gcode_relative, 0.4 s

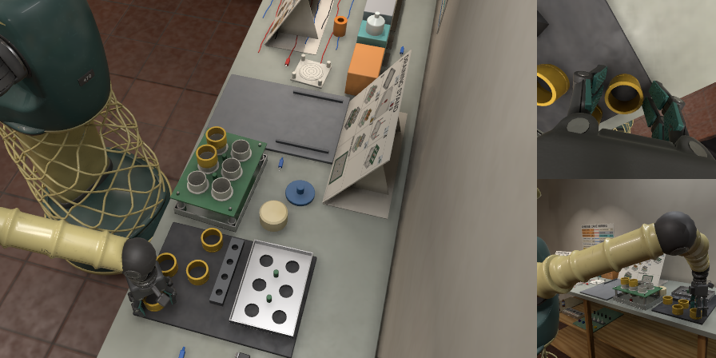R 790 -399 47, 0 0 -100, -51 -86 0, 70. Camera 1346 -692 1354, -33 48 -82, 83 56 -1

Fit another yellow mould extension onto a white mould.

G91 G1 X-0.4 Y0.2 Z0.0 A0.0 B0.0 C0.0 S29.6
